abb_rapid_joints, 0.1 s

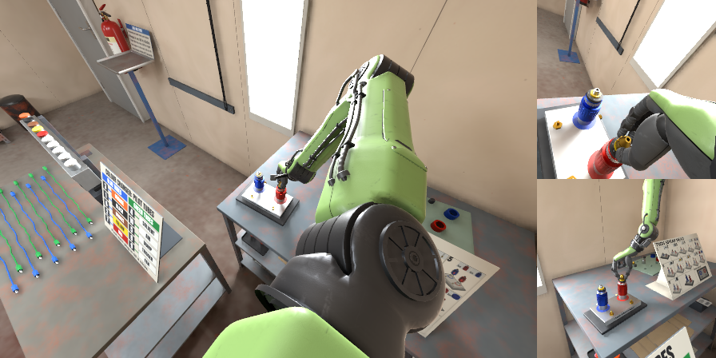R joints -65 107 105 -39 149, 377 -505 986, 9 5 -99, 70 -71 2, 13, tips 14 31 124, 24 59 125, 6 59 125, -10 43 56. Torso joints 880. Base. Head -52 50. Camera 97 -61 1631, 40 -51 -77, -79 -61 0
MoveAbsJ [-65.2,106.7,105.3,-39.2,148.9], vmax, fine, tool0;
g_MoveTo 12.6;
Set_thumb [14.0,31.1,123.9];
Set_index [23.6,58.6,125.3];
Set_middle [6.1,58.8,124.9];
Set_ring [-10.3,43.0,56.1];
Set_torso [879.7];
Set_base [0.0,0.0,0.0];
Set_head [-52.1,50.0];

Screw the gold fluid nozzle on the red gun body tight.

MoveAbsJ [-65.0,106.4,105.3,-39.1,148.5], vmax, fine, tool0;
g_MoveTo 13.2;
Set_thumb [13.9,29.9,124.0];
Set_index [23.7,59.6,125.2];
Set_middle [6.1,59.9,124.9];
Set_ring [-10.3,42.5,56.5];
